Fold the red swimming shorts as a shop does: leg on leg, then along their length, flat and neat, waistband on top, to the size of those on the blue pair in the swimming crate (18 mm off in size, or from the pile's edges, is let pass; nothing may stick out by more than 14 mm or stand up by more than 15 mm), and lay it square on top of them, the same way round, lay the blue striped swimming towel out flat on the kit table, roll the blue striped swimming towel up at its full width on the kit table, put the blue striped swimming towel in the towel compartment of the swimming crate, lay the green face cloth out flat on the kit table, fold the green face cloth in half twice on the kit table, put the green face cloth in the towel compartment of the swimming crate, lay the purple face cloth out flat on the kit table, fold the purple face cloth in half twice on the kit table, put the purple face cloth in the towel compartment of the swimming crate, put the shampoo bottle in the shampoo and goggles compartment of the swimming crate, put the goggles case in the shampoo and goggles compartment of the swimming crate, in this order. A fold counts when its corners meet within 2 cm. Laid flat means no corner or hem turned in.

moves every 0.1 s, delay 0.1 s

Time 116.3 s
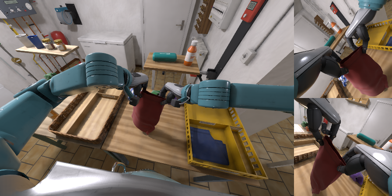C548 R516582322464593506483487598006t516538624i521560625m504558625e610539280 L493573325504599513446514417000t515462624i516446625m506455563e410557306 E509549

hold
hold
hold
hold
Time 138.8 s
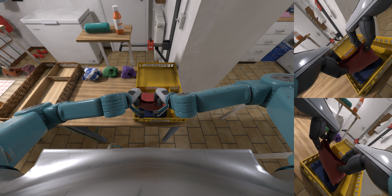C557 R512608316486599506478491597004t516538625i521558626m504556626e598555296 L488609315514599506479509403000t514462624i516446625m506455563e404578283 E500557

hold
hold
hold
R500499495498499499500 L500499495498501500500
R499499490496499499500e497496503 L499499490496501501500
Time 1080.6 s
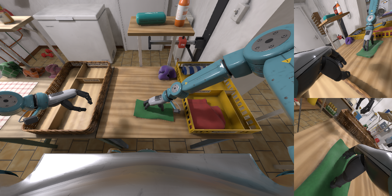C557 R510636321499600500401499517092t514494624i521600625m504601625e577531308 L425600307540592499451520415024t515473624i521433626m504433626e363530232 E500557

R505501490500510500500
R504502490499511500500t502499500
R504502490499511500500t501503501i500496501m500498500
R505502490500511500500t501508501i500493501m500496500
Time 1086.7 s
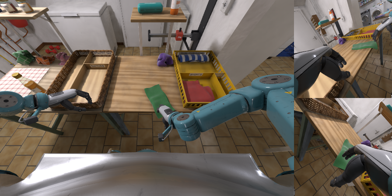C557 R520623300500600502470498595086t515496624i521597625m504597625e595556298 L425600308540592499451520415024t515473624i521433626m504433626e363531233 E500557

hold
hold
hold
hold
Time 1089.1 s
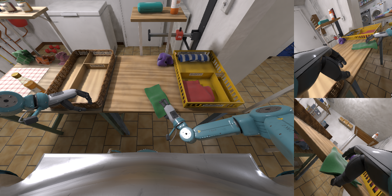C557 R525638323477579557470438573082t515499624i521595625m504595625e603574279 L425600307540592499451520415024t515473624i521433626m504433626e363530232 E500557

R500493500t500508501i500495501m500497500
R501490497t500504500i500495500m500496500
R502488497t500505500i500492500m500492500
R502488497i500497500m500495500
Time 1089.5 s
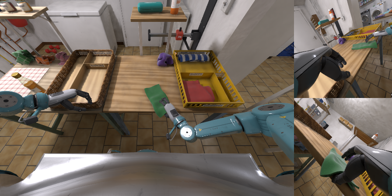C557 R525635323477579557470439573069t515505625i521589626m504591625e604572280 L425600307540592499451520415024t515473624i521433626m504433626e363530232 E500557

R501490497t500506500i500494500m500494500
R501494498t500510500i500490500m500490500
R501497500t500502500i500499500m500499500
Rt500507500i500496500m500497500
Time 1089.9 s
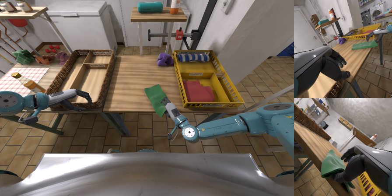C557 R525631322477579557470439573052t515513625i521580626m504581625e606570280 L425600307540592499451520415024t515473624i521433626m504433626e363530232 E500557

Rt500502500i500496500m500496500
Rt500506500i500492500m500492500
Rm500489500
Rt500504500i500494500m500495500
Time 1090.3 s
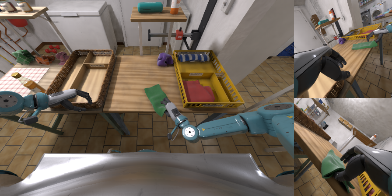C557 R525631322477579557470439573044t515517625i521575626m504576625e606570280 L425600307540592499451520415024t515473624i521433626m504433626e363530232 E500557

Rt500504500i500495500m500495500
Rt500504500m500498500
R500499500t500501500m500499500
Rt500505499i500495499m500498499
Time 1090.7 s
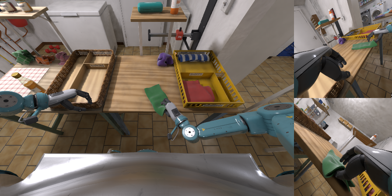C557 R525631322477579557470439573033t515521625i521570626m504570625e606570280 L425600307540592499451520415024t515473624i521433626m504433626e363530232 E500557

Rt500502500i500500499m500499500
Ri500501500m500500501
Rm500501500
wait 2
R500502499498500499500t500502500i500499500
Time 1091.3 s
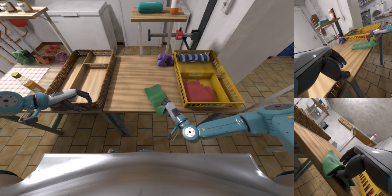C557 R525631322477579557470439573031t515523625i521569625m504570625e606570280 L425600307540592499451520415024t515473624i521433626m504433626e363530232 E500557

R501504498496500499500t500506499i500497499m500498500
R501504499496500498500t500503500i500498500
R500504499496500498500t500505500i500496500m500493500
R500503499496500498500m500493500
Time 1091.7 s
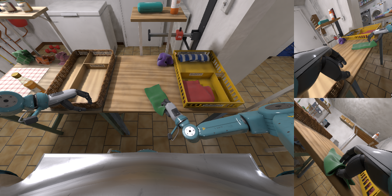C557 R526633321478582553469443576026t516527624i521567625m504568625e606569280 L425600307540592499451520415024t515473624i521433626m504433626e363530232 E500557

R500503498496500499500t500504500i500494500m500494500
R501503498497500499500t500504500m500495500
R501502498t499504500i500495500m500496500e499498502
R501501498t499505500i500495500m500495500e499498502
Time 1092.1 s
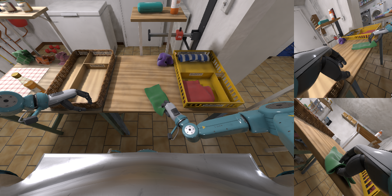C557 R526634321480585549468447578014t516532625i521561625m504560625e606569280 L425600307540592499451520415024t515473624i521433626m504433626e363530232 E500557

R500501498t500505500i500495500m500495500
Rt500505500i500495500m500495500
Rt500506500i500494500m500495500
Rt500507500i500494500m500494500
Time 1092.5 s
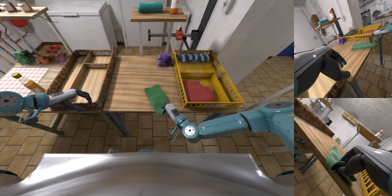C557 R526634320480585549468447578006t515535625i521556626m504555626e606568281 L425600307540592499451520415024t515473624i521433626m504433626e363530232 E500557

Rt501505499i500492499m500493499
Rt501504499i500491498m500492499
Rt501511497i499493498m500495498
Rt501518495i499491497m501495497
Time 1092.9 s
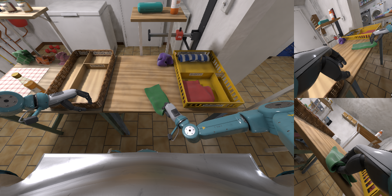C557 R526634320480585549467447578004t515533626i522552626m504552627e606568281 L425600307540592499451520415024t515473624i521433626m504433626e363530232 E500557

Rt502524493i498488496m501494496
hold
Rm500492496
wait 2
R499491503499500500500
R498482506497500499500
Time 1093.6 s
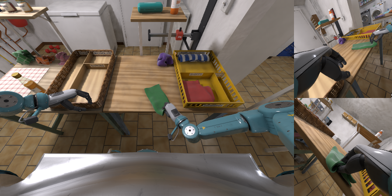C557 R526634320480585549467447579002t514536626i520553626m503553627e606568281 L425600307540592499451520415024t515473624i521433626m504433626e363530232 E500557

R498480507497500499500
R498484505497500499500
R498489503497500499500
R499492503498500499500
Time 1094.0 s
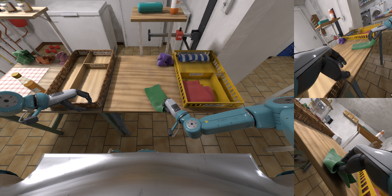C557 R525627322481587545467451581002t514536626i520553626m503553627e608564282 L425600307540592499451520415024t515473624i521433626m504433626e363530232 E500557

hold
R500499501499500500500
hold
hold
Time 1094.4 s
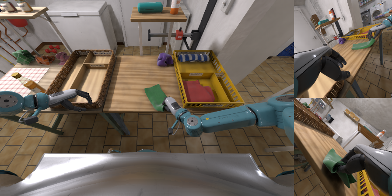C557 R525625323482588543466453582002t514536626i520553626m503553627e608562283 L425600307540592499451520415024t515473624i521433626m504433626e363530232 E500557

hold
R498494504497500498500e497491508
R495488508494500497500e496485513
R493486511493499497500e495482514
R494487512492499497500
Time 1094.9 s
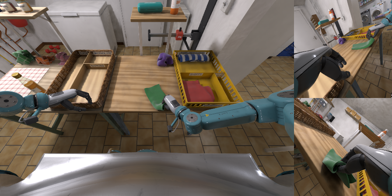C557 R524623324484590539465457584002t514536626i520553626m503553627e607559286 L425600307540592499451520415024t515473624i521433626m504433626e363530232 E500557

R494488512492500497500
R493490513492500497500
R493491514492499496500
R493492515492499496500
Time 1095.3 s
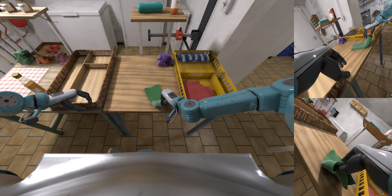C557 R521619329487595529463469587002t514536626i520553626m503553627e604552291 L425601307540592499451520415024t515473624i521433626m504433626e363531232 E500557

R492494516491499496500
R493495518489500495500
R492495520488499495500e481476517
R491495521488499495500e478476517
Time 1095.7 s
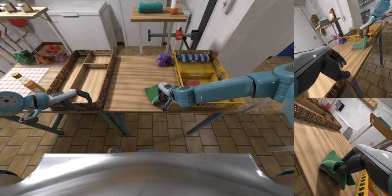C557 R519616335494599516461483590002t514535626i520552626m503552627e599544297 L425601307540592499451520415024t515473624i521433626m504433626e363530232 E500557

R491497520489499495500e477478515
R492498519489499495500
R492500518489499495500
R492503518489499495500
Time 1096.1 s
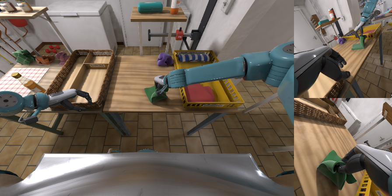C557 R515615343501600499458501591002t514535626i520552626m503552626e589535304 L425600307540592499451520415024t515473624i521433626m504433626e363530232 E500557

R493506517490499496500
R493508516490499496500
R494510515490499495500
R493512515490499495500
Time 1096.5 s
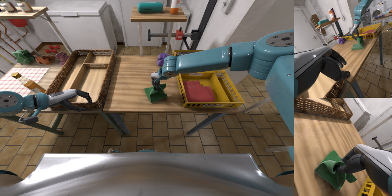C557 R512617351509598482457520588002t515535626i520552626m504552626e575534308 L425600307540592499451520415024t515473624i521433626m504433626e363530232 E500557

R493514515491499496500
R493516514492498496500
R495515512492498496500
R496512509492499496500
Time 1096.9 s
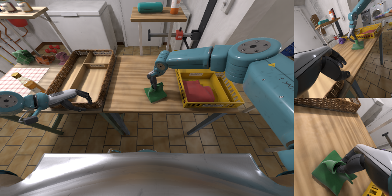C557 R510623356515594470457533584002t515535626i520552626m504552626e566540309 L425600307540592499451520415024t515473624i521433626m504433626e363530232 E500557

R498507505
R499502502499500499500
hold
hold
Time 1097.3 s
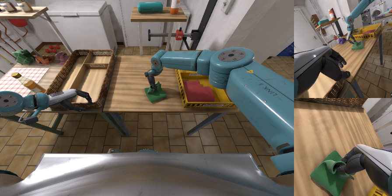C557 R509626358519591464458541581002t515535626i520552626m504551626e558544309 L425600307540592499451520415024t515473624i521433626m504433626e363530232 E500557

hold
hold
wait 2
R498506504
R496512509499501500500
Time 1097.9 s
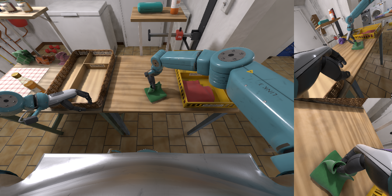C557 R509626358519591464458541581002t515535626i520552626m504551626e558544309 L425600307540592499451520415024t515473624i521433626m504433626e363530232 E500557

R495514510499502500500
R496511508
R498507505500501499500
R499505503499502499500
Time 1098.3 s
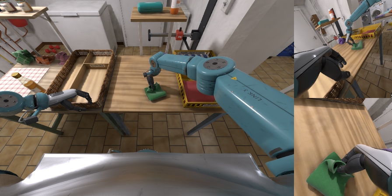C557 R507631362518591462460542582002t515535626i520552626m504551626e550550307 L425600307540592499451520415024t515473624i521433626m504433626e363530232 E500557

hold
hold
R501501500501500500500
hold
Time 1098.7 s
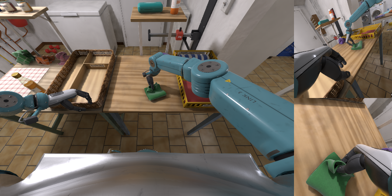C557 R507632362518591462461542582002t515535626i520552626m504552626e547552306 L425600307540592499451520415024t515473624i521433626m504433626e363530232 E500557

hold
hold
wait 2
R499500501
hold
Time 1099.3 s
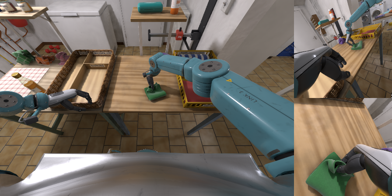C557 R507632362518591462461542582002t515535626i520552626m504552626e547552306 L425600307540592499451520415024t515473624i521433626m504433626e363530232 E500557

hold
hold
hold
R501500501500503500500
R502500501500506500500t502518495i500492497m501495498
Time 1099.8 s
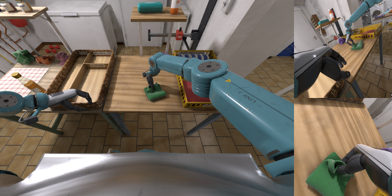C557 R507632363518591462462542582002t515535626i520552626m504552626e546552306 L425600307540592499451520415024t515473624i521433626m504433626e363530232 E500557

R502500502500507500500t501508497i501501499m501503499e501504499
R501500502500506500500t501507498m500501499
R500501502501504500500t500500498i500506499m500506499
R499499504502501501500t500504498i500501499m500501499
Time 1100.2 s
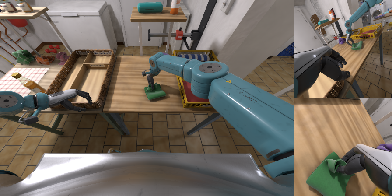C557 R507632363514591460469542585005t515535626i521556626m504555626e546553306 L425600307540592499451520415024t515473624i521433626m504433626e363530232 E500557

R498499505502499501500t500498498i500506499m500507500
R498499505502498501500t501499498i500503499m500504500e498505498
R497500505502498501500t501493498i499509498m500509499
R498500506503499501500t500496500i500503500m500503500
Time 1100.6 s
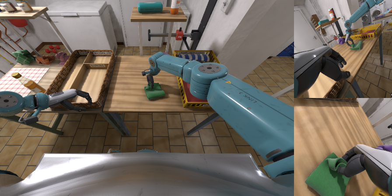C557 R506631365513592463467539586012t515534623i521561625m504561625e546553305 L425600307540592499451520415024t515473624i521433626m504433626e363530232 E500557

R497499507503499501500t500492501i500507501m500506500
R497499507502499501500t500494501
R496499507502499501500t500490501i500509501m500509500
R496498507503499500500t500497500i500502500m500502500
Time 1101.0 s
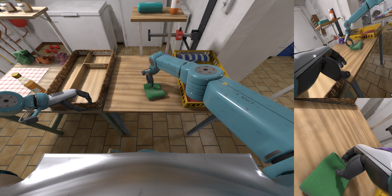C557 R505631368513593466466536587027t515526624i521568625m504568625e543554304 L425600307540592499451520415024t515473624i521433626m504433626e363530232 E500557

R497494506504499501500t500495500i500505500m500505500
R497490505505499502500t500498500i500501500m500502500
R498485505505498502500t500497500i500502500
R497481505505498502500t500499500
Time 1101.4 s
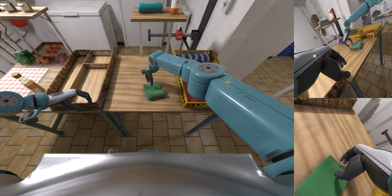C557 R504628371511595472464530588037t515521624i521573625m504573625e544553305 L425600307540592499451520415024t515473624i521433626m504433626e363530232 E500557

R497479504505498503500
R498480503506498503500t500501500
R499484502505498503500i500499500m500499500
R499489501505498502500
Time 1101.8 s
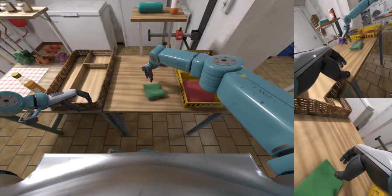C557 R502620373509598481460521589038t515521624i521573625m504573625e553549308 L425600307540592499451520415024t515473624i521433626m504433626e363530232 E500557

R499495500503498501500
hold
R500500500
hold
hold
